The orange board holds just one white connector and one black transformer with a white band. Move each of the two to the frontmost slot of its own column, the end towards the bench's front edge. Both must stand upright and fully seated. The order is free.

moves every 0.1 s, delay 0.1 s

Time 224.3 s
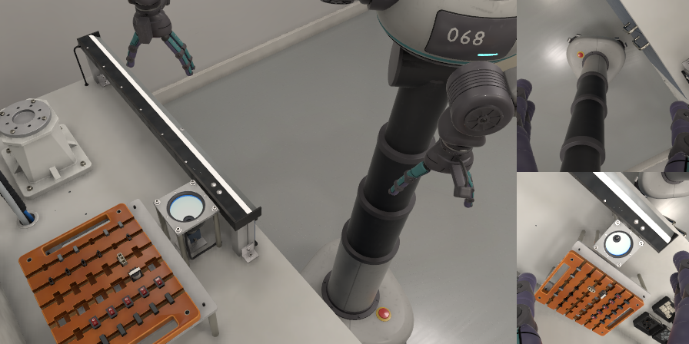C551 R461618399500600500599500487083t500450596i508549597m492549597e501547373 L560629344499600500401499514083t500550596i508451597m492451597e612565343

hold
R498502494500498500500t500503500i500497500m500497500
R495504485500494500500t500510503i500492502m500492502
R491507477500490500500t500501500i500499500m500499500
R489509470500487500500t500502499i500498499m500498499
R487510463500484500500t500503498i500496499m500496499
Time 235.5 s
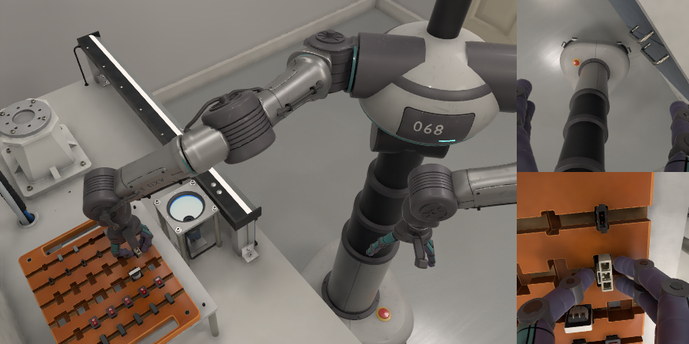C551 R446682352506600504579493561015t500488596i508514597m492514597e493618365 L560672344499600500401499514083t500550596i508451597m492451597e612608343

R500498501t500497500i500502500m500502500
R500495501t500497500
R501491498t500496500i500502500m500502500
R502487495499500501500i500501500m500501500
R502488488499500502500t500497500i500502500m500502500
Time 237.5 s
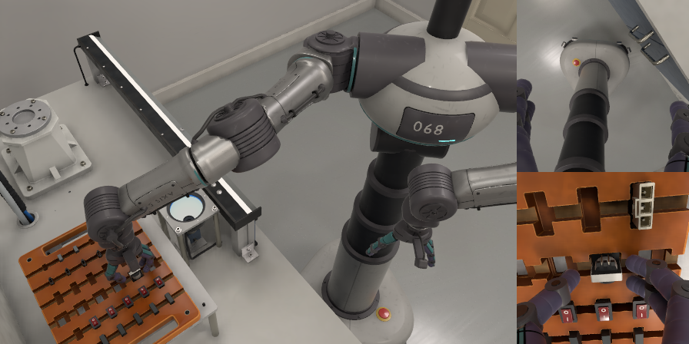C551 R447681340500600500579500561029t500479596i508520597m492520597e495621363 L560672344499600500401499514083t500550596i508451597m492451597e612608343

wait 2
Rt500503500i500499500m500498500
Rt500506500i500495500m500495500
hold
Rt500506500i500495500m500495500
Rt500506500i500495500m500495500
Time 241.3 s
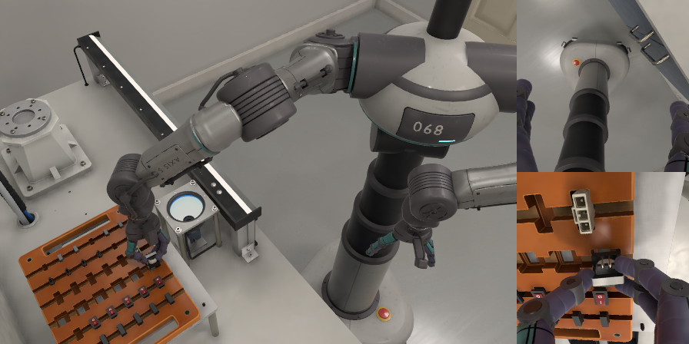C551 R454678347500598482580511558011t500490596i508512596m492512597e499606364 L560672344499600500401499514083t500550596i508451597m492451597e612608343

R500502500503500499500
R500503498507500499500
R500504497510500499500
R500505498510500499500
R500505498509500499500
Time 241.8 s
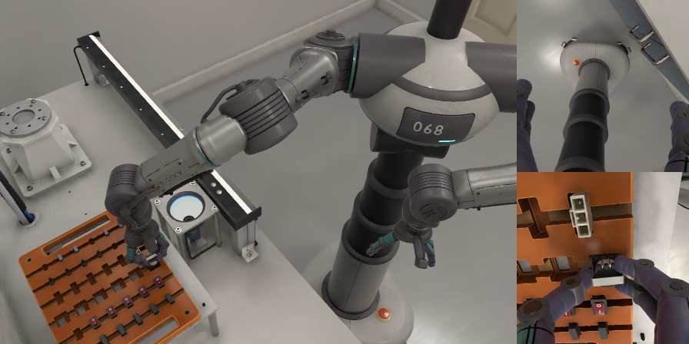C551 R454680346502600495581501559011t500490596i508512596m492512597e500611362 L560672344499600500401499514083t500550596i508451597m492451597e612608343

R500504498506500499500
R501502499503500500500
R501501500
R500500500501500500500
R500500500
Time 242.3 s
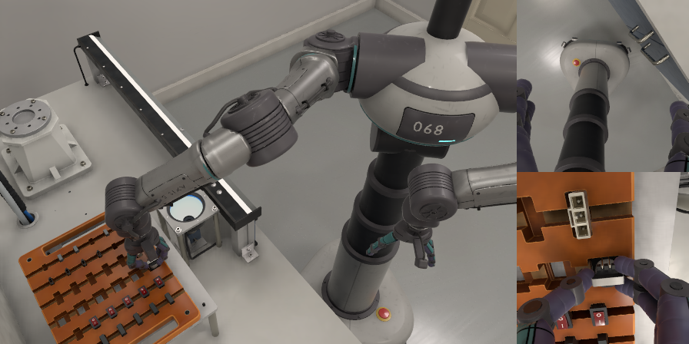C551 R454681346503600501581497559011t500490596i508512596m492512597e500615361 L560672344499600500401499514083t500550596i508451597m492451597e612608343

hold
Rt500508497i500493498m500493498
Rt500503499i500498499m500498499
Rt500499500i500501500m500501500
hold
Rt500499500i500501500m500501500
Ri500501500m500501500
Rt500497500i500503500m500503500
Rt500496500i500505500m500505500
Ri500505500m500505500
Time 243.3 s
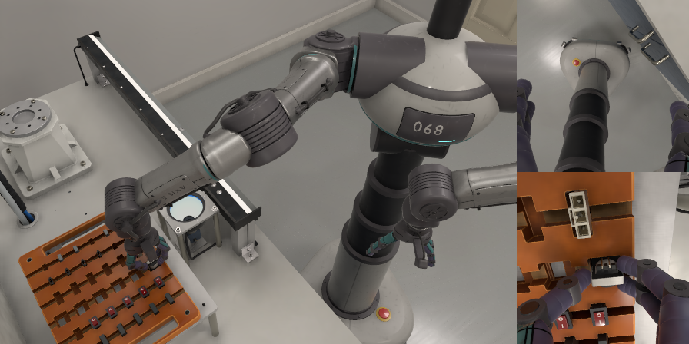C551 R454682346503600501581497559017t500486596i508515596m492515596e500615361 L560672344499600500401499514083t500550596i508451597m492451597e612608343

Rt500499500i500504500
Rt500499500m500501500
R500497500t500496500i500503500m500503500
R500493500
R500487499i500501500m500502500
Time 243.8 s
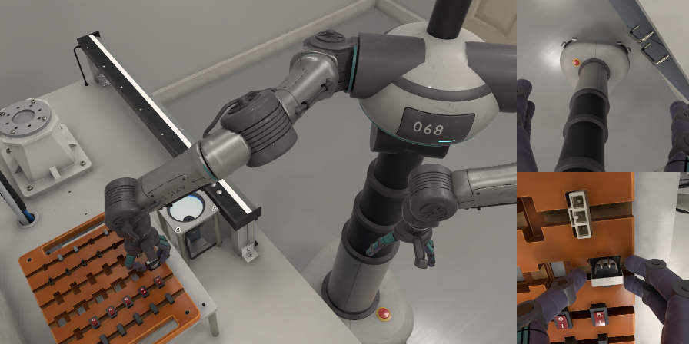C551 R454681346503600501581497559026t500482596i508520596m492519596e501614361 L560672344499600500401499514083t500550596i508451597m492451597e612608343

R500482500t500498499
R499477504t500495499i500503500m500503500
R497473509499499501500t500498500i500501500m500501500
R496475514t500495500i500504500m500504500
R496480517499499501500t500493500i500507500m500507500
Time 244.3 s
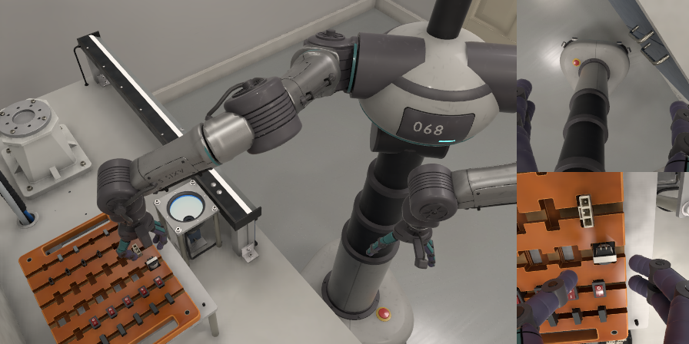C551 R453669348502600501580498560033t500477596i508522596m492522596e502606362 L560672344499600500401499514083t500550596i508451597m492451597e612608343

R496486515t500491500i500510500m500510500
R497491510500499501500t500493500i500507500
R498495505
hold
hold
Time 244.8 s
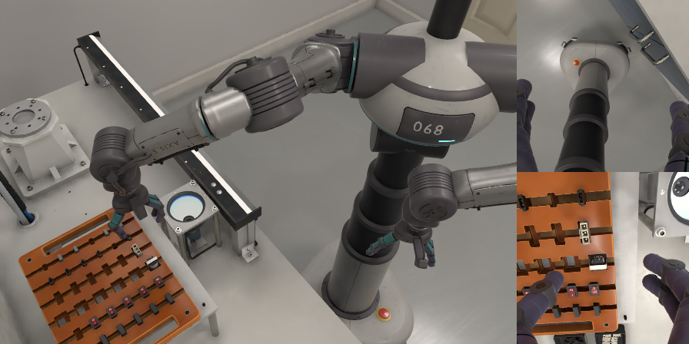C551 R451664353501600500579499561052t500468596i508531596m492531597e502602364 L560672344499600500401499514083t500550596i508451597m492451597e612608343

hold
hold
hold
hold
hold
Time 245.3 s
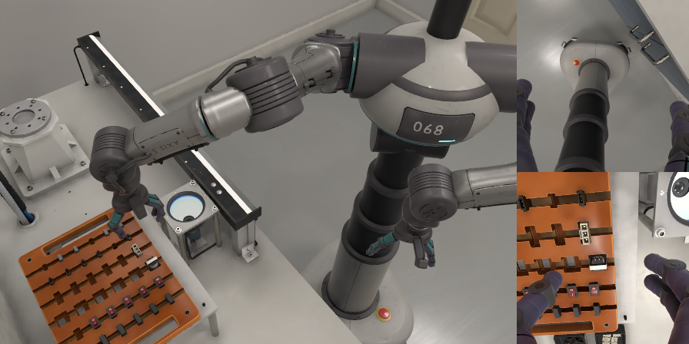C551 R451664353501600500579499561052t500468596i508531596m492532596e502602364 L560672344499600500401499514083t500550596i508451597m492451597e612608343

hold
hold
hold
hold
hold
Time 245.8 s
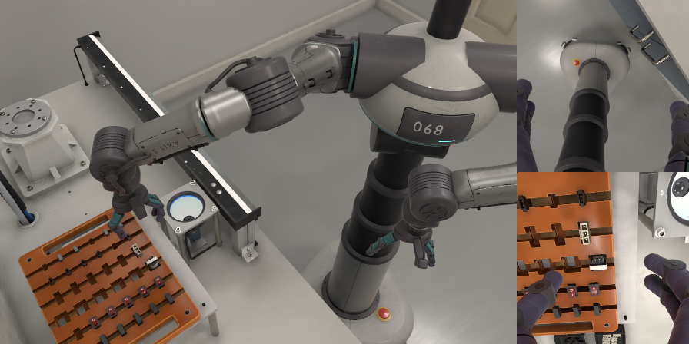C551 R451664353501600500579499561052t500468596i508531596m492532596e502602364 L560672344499600500401499514083t500550596i508451597m492451597e612608343

done
